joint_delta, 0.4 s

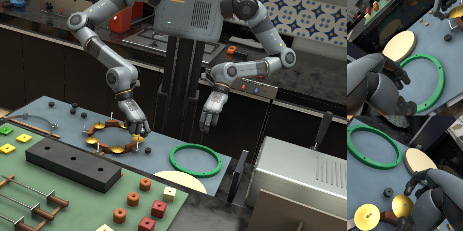R joints 20 53 -56 112 41 -41 10, 485 -115 82, 0 0 -100, 65 76 0, 25, tips 17 18 107, 27 75 109, 6 45 67, -13 42 59. L joints -8 51 -45 132 -1 -62 50, 395 146 123, 0 1 -100, -97 25 0, 34, tips 17 -22 123, 26 -72 124, 6 -72 125, -13 -40 67. Torso joints 938. Base. Camera 1632 66 815, -88 -4 -48, -12 98 14

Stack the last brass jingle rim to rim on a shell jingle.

R460523473531493537456485t501503499i500497499m500500500r500500500 L500500500500500500500501t500500500i500500500m500500500r500500500 B500500500
